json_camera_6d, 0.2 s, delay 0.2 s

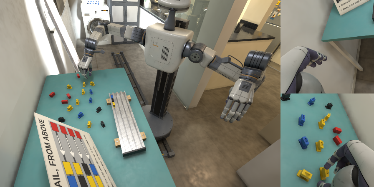R -373 -126 1001, -7 76 65, -37 59 -72, 14, tips 15 26 124, 15 68 126, 6 43 74, -10 40 66, -22 39 60. L 374 66 606, -7 75 66, 54 -53 66, 96, tips 15 12 123, 21 -106 124, 4 -106 125, -13 -107 122, -28 -104 102. Base. Camera 663, 7 -75 -66
{"right": {"position": [-0.373, -0.126, 1.001], "rotation": [0.928, 0.287, -0.238, -0.367, 0.589, -0.720], "gripper": 0.014, "thumb": [0.015, 0.026, 0.124], "index": [0.015, 0.068, 0.126], "middle": [0.006, 0.043, 0.074], "ring": [-0.010, 0.040, 0.066], "little": [-0.022, 0.039, 0.060]}, "left": {"position": [0.374, 0.066, 0.606], "rotation": [-0.839, -0.399, 0.370, 0.540, -0.526, 0.657], "gripper": 0.096, "thumb": [0.015, 0.012, 0.123], "index": [0.021, -0.106, 0.124], "middle": [0.004, -0.106, 0.125], "ring": [-0.013, -0.107, 0.122], "little": [-0.028, -0.104, 0.102]}, "base": [0.000, 0.000, 0.000]}

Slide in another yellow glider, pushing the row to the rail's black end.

{"right": {"position": [-0.366, -0.110, 1.009], "rotation": [0.927, 0.289, -0.238, -0.368, 0.590, -0.718], "gripper": 0.014, "thumb": [0.015, 0.026, 0.124], "index": [0.015, 0.067, 0.126], "middle": [0.006, 0.044, 0.074], "ring": [-0.010, 0.040, 0.065], "little": [-0.022, 0.039, 0.060]}, "left": {"position": [0.374, 0.066, 0.606], "rotation": [-0.839, -0.399, 0.371, 0.540, -0.526, 0.657], "gripper": 0.096, "thumb": [0.015, 0.012, 0.123], "index": [0.021, -0.106, 0.124], "middle": [0.004, -0.106, 0.125], "ring": [-0.013, -0.107, 0.122], "little": [-0.028, -0.104, 0.102]}, "base": [0.000, 0.000, 0.000]}
